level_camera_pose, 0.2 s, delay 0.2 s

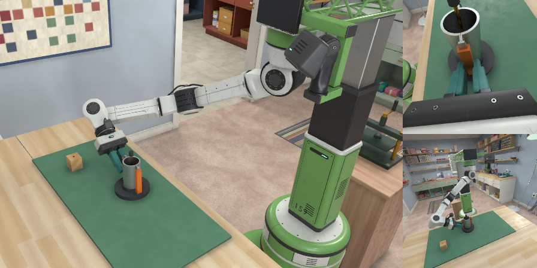R -209 773 1046, 52 58 -63, -77 0 -64, 16. Base. Camera 840, 3 51 86, 100 -7 0
R448693512552558437423500436016 B500500500

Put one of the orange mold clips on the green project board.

R448691512552558437423500436001
